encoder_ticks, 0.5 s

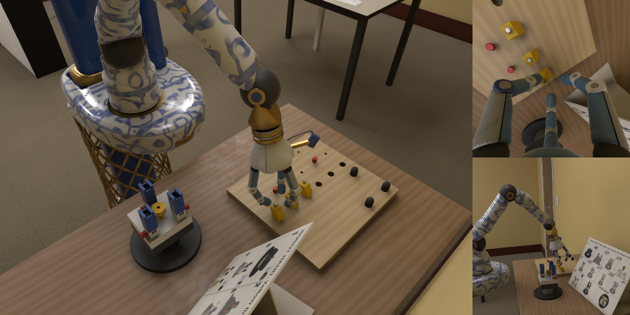R joints 14 32 28 109 -35 30 94, 564 57 98, 28 0 -96, 51 -85 15, 35, tips 0 -25 146, 22 13 147, -22 13 147. Torso joints 570. Base. Camera 873 -322 704, -54 45 -71, 66 75 -2
2210,2410,2362,3291,1654,2389,3118,35,0,-25,146,22,13,147,-22,13,147,570,0,0,2048

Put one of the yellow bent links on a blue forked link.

2205,2417,2352,3296,1649,2372,3128,35,0,-25,146,21,12,147,-22,13,147,570,0,0,2048
